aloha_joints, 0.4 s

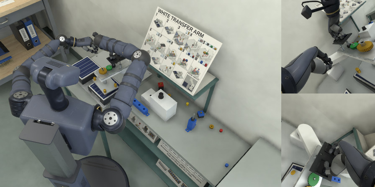R joints 111 14 -110 84 77 -91 109, 614 -81 998, -1 0 -100, 74 -67 0, 20, tips 17 22 107, 17 69 108, 6 45 63, -10 42 56, -22 42 51. L joints 67 37 -59 77 114 -49 -50, 652 83 986, 20 -48 -86, -32 79 -51, 0, tips 15 -41 124, 23 -50 125, 7 -50 125, -10 -41 61, -22 -40 55. Torso joints 639. Base. Camera -496 -497 2101, 61 15 -78, 22 -98 -2
[1.177, 0.651, -1.023, 1.339, 1.997, -0.849, -0.867, 0.00, 0.015, -0.041, 0.124, 0.023, -0.050, 0.125, 0.007, -0.050, 0.125, -0.010, -0.041, 0.061, -0.022, -0.040, 0.055, 1.929, 0.248, -1.912, 1.465, 1.336, -1.582, 1.911, 0.21, 0.017, 0.022, 0.107, 0.017, 0.069, 0.108, 0.006, 0.045, 0.063, -0.010, 0.042, 0.056, -0.022, 0.042, 0.051, 0.639, 0.000, 0.000, 0.000]

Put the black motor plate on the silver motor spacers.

[1.177, 0.652, -1.023, 1.340, 1.997, -0.849, -0.867, 0.00, 0.015, -0.045, 0.123, 0.023, -0.048, 0.124, 0.006, -0.048, 0.124, -0.010, -0.040, 0.061, -0.021, -0.040, 0.055, 1.925, 0.252, -1.912, 1.471, 1.328, -1.580, 1.912, 0.05, 0.018, 0.039, 0.100, 0.020, 0.053, 0.100, 0.006, 0.045, 0.063, -0.011, 0.042, 0.057, -0.022, 0.042, 0.050, 0.639, 0.000, 0.000, 0.000]
